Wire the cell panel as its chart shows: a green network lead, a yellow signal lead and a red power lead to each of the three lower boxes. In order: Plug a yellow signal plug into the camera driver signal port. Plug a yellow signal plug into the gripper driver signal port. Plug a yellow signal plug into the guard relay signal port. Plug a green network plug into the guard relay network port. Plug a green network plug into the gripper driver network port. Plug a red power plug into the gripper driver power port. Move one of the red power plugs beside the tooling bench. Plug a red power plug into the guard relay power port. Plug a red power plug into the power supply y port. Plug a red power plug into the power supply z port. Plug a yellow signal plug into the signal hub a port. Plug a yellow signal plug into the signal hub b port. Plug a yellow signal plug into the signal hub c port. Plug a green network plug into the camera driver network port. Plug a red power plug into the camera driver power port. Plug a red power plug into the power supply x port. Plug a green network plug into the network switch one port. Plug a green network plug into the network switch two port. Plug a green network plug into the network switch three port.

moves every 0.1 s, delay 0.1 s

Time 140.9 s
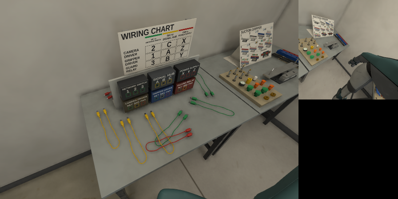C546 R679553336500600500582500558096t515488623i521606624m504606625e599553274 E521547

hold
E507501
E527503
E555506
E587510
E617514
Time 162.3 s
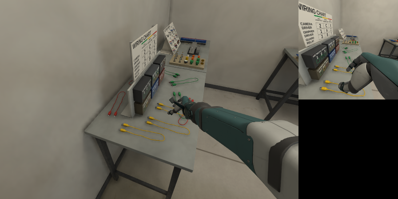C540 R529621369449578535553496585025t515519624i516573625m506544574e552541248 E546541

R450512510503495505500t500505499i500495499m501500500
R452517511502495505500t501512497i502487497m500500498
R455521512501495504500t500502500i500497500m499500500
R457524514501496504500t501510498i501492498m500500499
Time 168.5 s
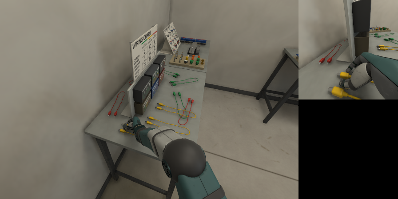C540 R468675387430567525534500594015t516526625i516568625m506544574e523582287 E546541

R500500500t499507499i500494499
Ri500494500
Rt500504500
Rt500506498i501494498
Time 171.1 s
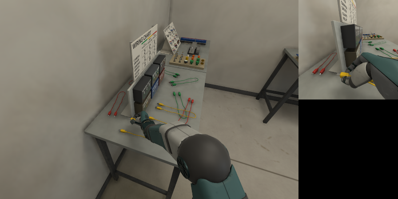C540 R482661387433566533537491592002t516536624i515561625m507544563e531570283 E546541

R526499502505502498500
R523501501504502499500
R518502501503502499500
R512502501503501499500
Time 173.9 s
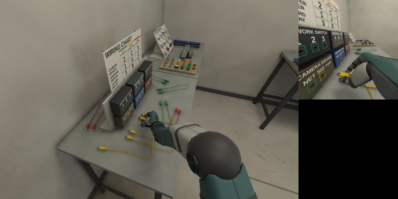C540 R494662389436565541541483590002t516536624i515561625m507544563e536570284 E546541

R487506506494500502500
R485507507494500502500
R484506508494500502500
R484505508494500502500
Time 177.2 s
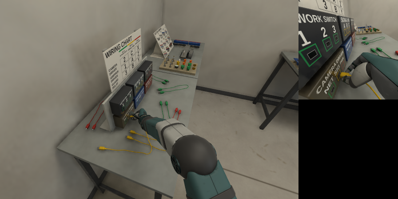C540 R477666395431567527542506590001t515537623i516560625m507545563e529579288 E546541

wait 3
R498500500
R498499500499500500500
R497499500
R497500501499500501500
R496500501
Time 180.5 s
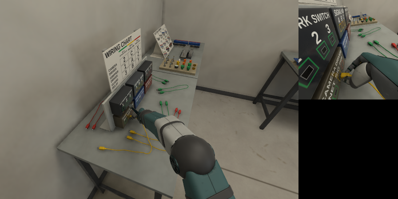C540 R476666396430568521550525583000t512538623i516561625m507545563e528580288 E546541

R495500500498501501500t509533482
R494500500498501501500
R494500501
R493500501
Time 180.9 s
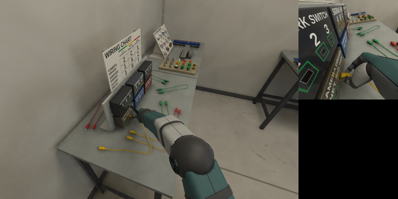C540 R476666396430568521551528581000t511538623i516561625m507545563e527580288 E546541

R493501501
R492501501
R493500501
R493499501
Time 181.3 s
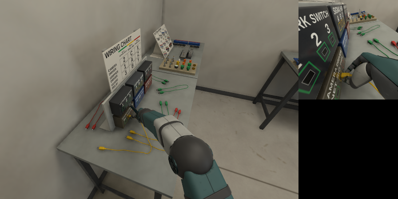C540 R475666396429568520551529581000t511538623i516561625m507545563e527581289 E546541

Rt511533482
R493499501500499500500
hold
hold
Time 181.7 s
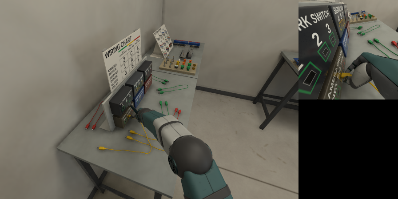C540 R475666396429568520551529581000t511538623i516561625m507545563e527581289 E546541

R494499501
R496499500500500500500
R497499500
R498499499
R498499499
R498500500
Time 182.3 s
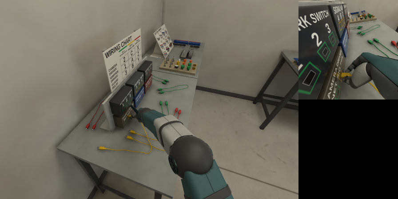C540 R475666396430568520551529581000t512538623i516561625m507545563e527581289 E546541

R499500500
hold
R499499500
hold
Rt511533482i507466482
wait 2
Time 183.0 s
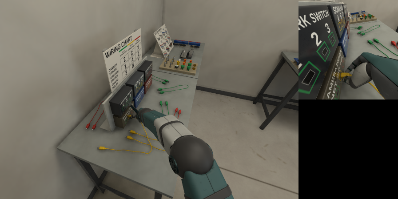C540 R476666396430568520551529581000t512538623i516561625m507545563e528581289 E546541

R500500499
R501500499
R502500499
R502499499500500500500
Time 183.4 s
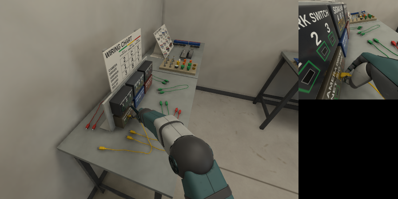C540 R476666396430568520551529581000t513537623i516561625m507545563e528581289 E546541

hold
hold
hold
hold
hold
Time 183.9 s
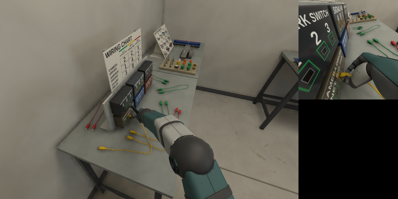C540 R476666396430568520551529581001t514537623i516561625m507545563e528580288 E546541

R502499499
R502499498
R503499498
hold
hold
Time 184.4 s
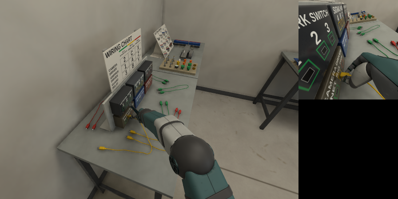C540 R476666395430568520551529581001t515537623i516561625m507545563e528580288 E546541

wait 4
R501499499
hold
Rt506534482
hold
R500499499
hold
hold
hold
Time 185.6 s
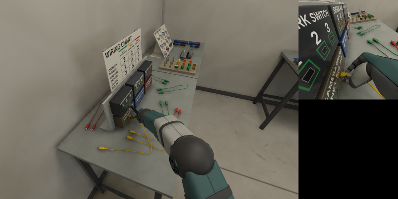C540 R476666395430568520551529581001t515537623i515561625m507545563e528580288 E546541

Rt505524489i505475489
Rt501507498i501492498
R501500499t500499500i500501500
Rt500497500i500503500
Rt500494500i500504500m500500501
Rt501489501i500507500m500501504
Ri500507500m500499504
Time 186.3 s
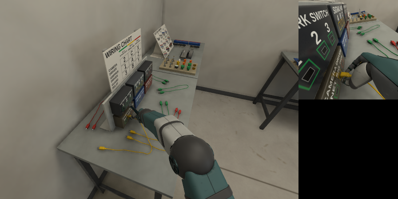C540 R476666395430568520551529581006t514534623i515565625m507545563e528580288 E546541

Rt501495501i500502500m500498508
R501498500i500498500m499499507
R505495499
R510492497500501500500m500500502
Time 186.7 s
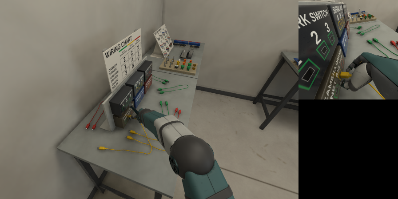C540 R476666395430568520551529581016t515525625i515570625m507543571e528580288 E546541

R514488496m500500502
R516485495501501499500
R518485490501499497500
R518488484502496495500
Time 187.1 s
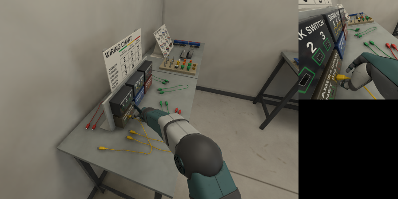C540 R481661394430569521552528580016t515525625i515569625m506543574e531575286 E546541

R512493478504493494500
R505498474506491493500
R500501472507490493500
R498502472508490493500
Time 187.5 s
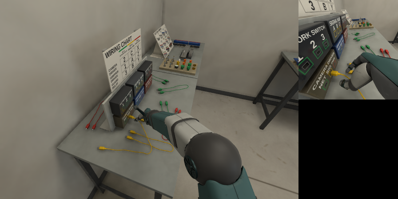C540 R487658386435573520547519586016t515526625i515569625m506543574e533566280 E546541

R496503474510490495500
R494506477511492496500
R492514483509495500500
R490520490507498502500
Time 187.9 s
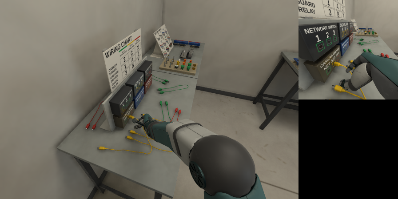C540 R486660375438575522536503593016t515526625i515569625m506543574e533561276 E546541

R489523497503499503500
R489521501500500502500
R492516502499500502500
R495510501499501502500
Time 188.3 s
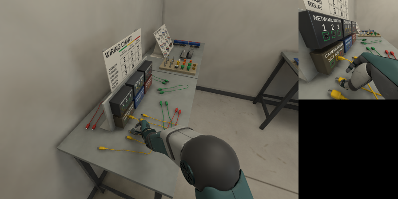C540 R482668373435572524534499594016t515526625i515569625m506543574e530566279 E546541

R498504501
hold
R500500500
hold
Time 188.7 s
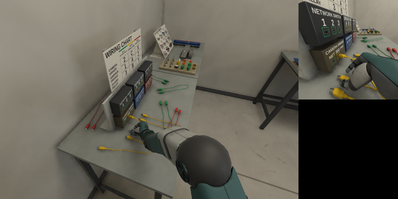C540 R480671373434571524535500594016t515526625i515569625m506543574e529568281 E546541

hold
R500502500
R499505500
R499506500
R500505500
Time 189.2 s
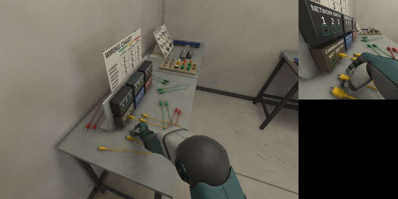C540 R480673373434571524535500594016t515526625i515569625m506543574e529569281 E546541

R501505500
R500504500
R500503501
R500502500
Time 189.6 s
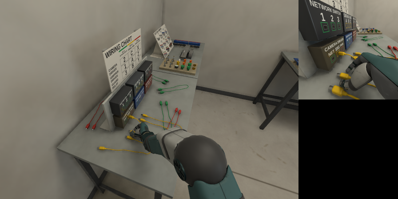C540 R480674374434571524535500594016t515526625i515569625m506543574e528571282 E546541

R501502500
R500502500
R500502500
hold
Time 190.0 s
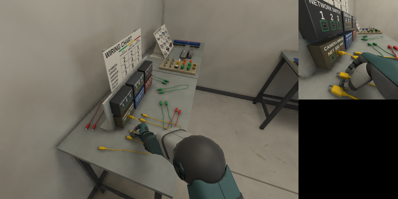C540 R480675374434571524535500594016t516526625i515569625m506543574e528571283 E546541

R500500500
Rt499499500
hold
Rt498499500
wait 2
Rt499505500i500495500
hold
R501500500t500506500i500495500
Rt499505500i500495500
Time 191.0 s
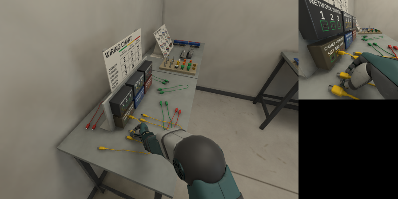C540 R480675374434571524535500594011t516528625i515565626m506543574e528571283 E546541

Rt499505500i500495500
Rt499505500i500494500
Rt499504499i500496499
R500500500t501518493i503482493m500500498
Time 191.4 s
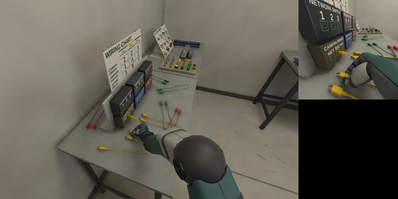C540 R480675374434571524535500594005t516533625i515561626m506543574e528571283 E546541

Rt502525489i505476489m500500497
Rt501519493i503483493m500500497
Rm500500497
Rm500500497
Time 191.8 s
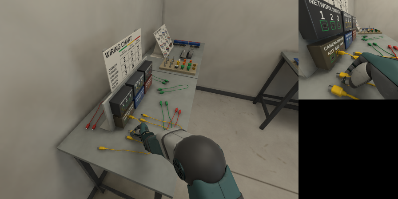C540 R480675374434571524535500594002t516534624i516559625m506544572e528571283 E546541

Rm500500497
hold
Rm500500497
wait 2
R500495499m500500497
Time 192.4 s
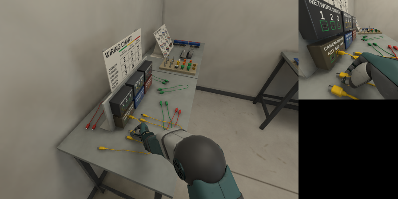C540 R480675374434571524535500594003t516534624i516559625m506544567e528571283 E546541

R500490499
R501485500
R502482502t502518494m500501498
R503478504
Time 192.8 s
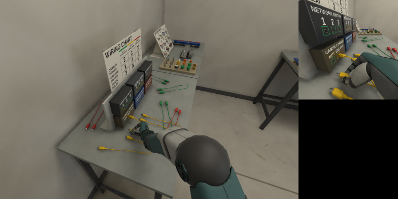C540 R480671374434571524535500594003t516534624i516559625m506544564e529569281 E546541

R504476506
R505477508500501499500
R506482510
R506487509
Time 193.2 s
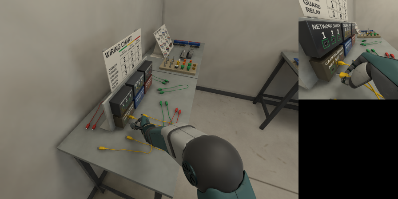C540 R482661377435572525536500593003t516534624i516559625m506545563e531564278 E546541

R505491507501501500500
R503495504
hold
hold
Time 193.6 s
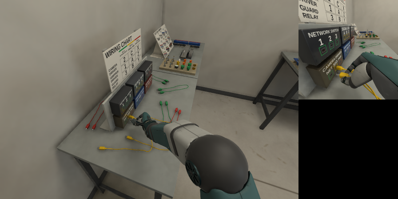C540 R484658379435571526537499593003t516534624i516559625m506545563e532563277 E546541

hold
hold
B505500500
B517500500
B533500500
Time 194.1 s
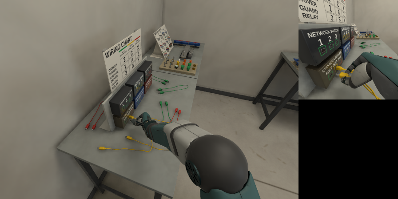C540 R484658380435572526537499593003t516534624i516559625m506545563e533564278 E546541

B547500500
B556500500
B560500500
B559500499
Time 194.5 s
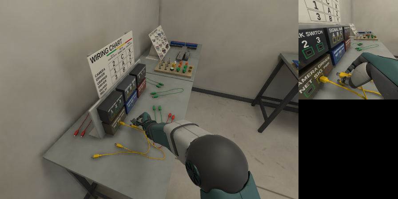C540 R484658379435571526537499593003t516534624i516559625m506545563e530564275 E546541

B552500499
B542500500
B528500500
B513500500
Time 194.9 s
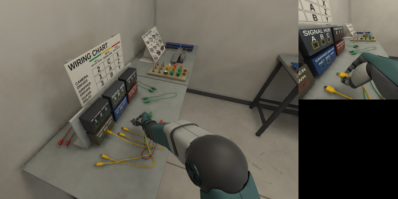C540 R483659379435571526537499593003t516534624i516559625m506545563e531564276 E546541

hold
hold
hold
hold
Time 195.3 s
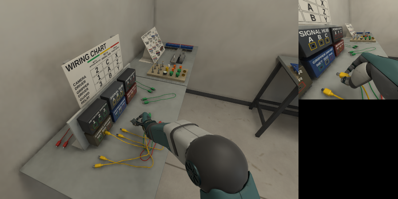C540 R484658379435571526537499593003t516534624i516559625m506545563e533563278 E546541

hold
hold
R499500504
R498501508
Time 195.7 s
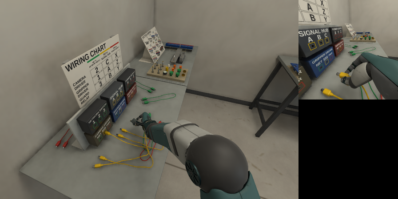C540 R484658379435571526537499593003t516534624i516559625m506545563e533564278 E546541

R497503513499501500500
R497504517
R496505521499501501500
R495507524499501501500
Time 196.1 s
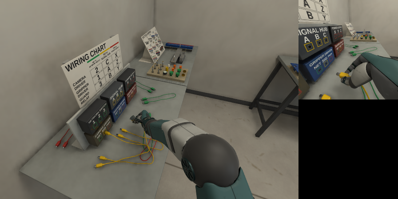C540 R482660385435572526537500593003t516534624i516559625m506545563e532567280 E546541

R494507526499501501500
R492506526498501501500t503520493i503481493
R490505524498501501500t503524490i504478490
R488505523498501502500t504527488i505474488
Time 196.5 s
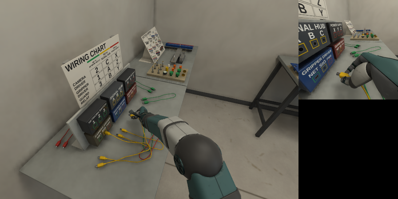C540 R479663396435572525539503592003t516534624i516559625m506545563e530576286 E546541

R485506521498501502500t504530486i505471485
R481506518497501502500t505533484i504467482
R480505513497500502500t505536481i507464479
R482503508497500502500
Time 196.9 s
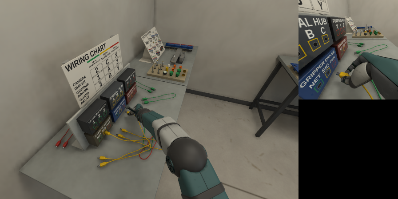C540 R471665404433571523540508591002t517535624i516559625m506545563e527586291 E546541

R486502505
R490501504498500501500i508465480
R494501502t503530486i506470485
R498499501t502523491i505476490m500501498
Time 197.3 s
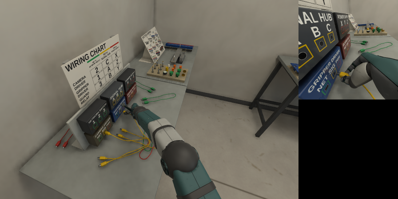C540 R466666406432571520540512591002t517535624i516559625m506545563e524593293 E546541

Rt501516494i503483493
Rm500500499
Rm500499501
hold
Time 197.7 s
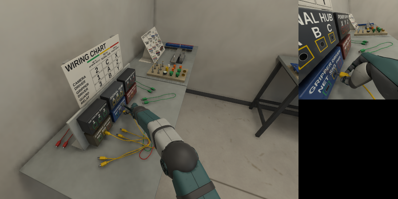C540 R465666406432571520540512591003t517535624i516559625m506546561e524594293 E546541

R500500500503498499500
R498500500509495497500
R497499501510495497500
R497499501
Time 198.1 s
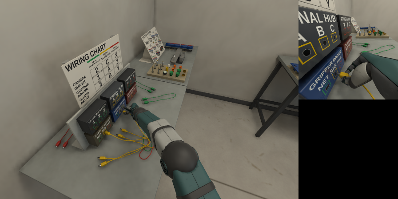C540 R465666406433571523536504593003t517534624i516559625m506545562e524594293 E546541

R497500501
R497500501
R497499501499500500500
R498499500
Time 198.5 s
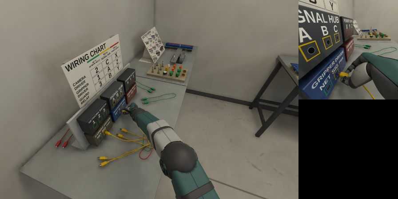C540 R464666407433571523535502594003t517534624i516559625m506545562e523594293 E546541

R497500500499500501500
R497499501499501501500
R497499501497501501500
R497499501496502502500t501521492i504479491
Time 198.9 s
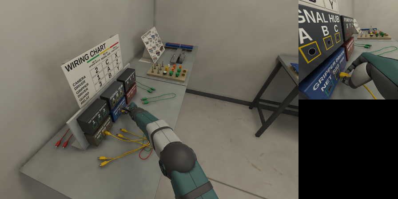C540 R463666407433571522535504593003t516535624i516560625m506545562e523596293 E546541

R497500501495503503500t503524490i505475489m500500501
R496500501495503503500t503528488i505472486
R496500501495503502500t504531486i506469484
R496500501495503502500t505534483i507466481
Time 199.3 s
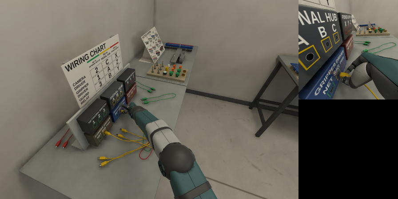C540 R462666408431570520539512591002t515535624i516559625m507545563e522597294 E546541

R496500501495503502500t506536482i508464480
R496500501496503503500
R495500501496503503500
R495501501496503502500
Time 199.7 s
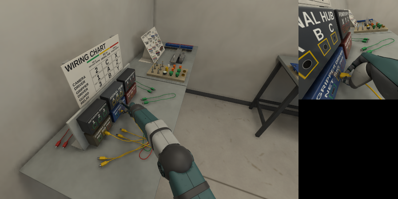C540 R461666408430569519543519588002t514535624i516559625m507545563e522600294 E546541

R495501501497502502500
R495500501498501501500
R494500501
R494500502
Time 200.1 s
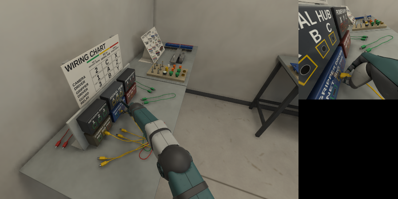C540 R461666408429568518545524586002t513535624i516559625m507545563e521601295 E546541

R494501501
R494501501t510536482
R494501501
R494500501
